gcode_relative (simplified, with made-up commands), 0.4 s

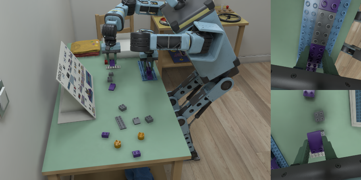R 540 22 108, 0 0 -100, 100 -1 0, 31. L 313 28 42, 1 0 -100, -100 1 -1, 30. Base. Camera 558 1457 893, -9 -81 -57, -99 12 -1

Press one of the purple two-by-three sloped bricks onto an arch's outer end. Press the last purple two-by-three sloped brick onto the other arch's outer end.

T1 G91 G1 X0.0 Y0.0 Z0.0 A0.0 B0.0 C0.0 S0.3
T2 G91 G1 X0.0 Y0.1 Z0.5 A-0.5 B-0.1 C-0.1 S48.5
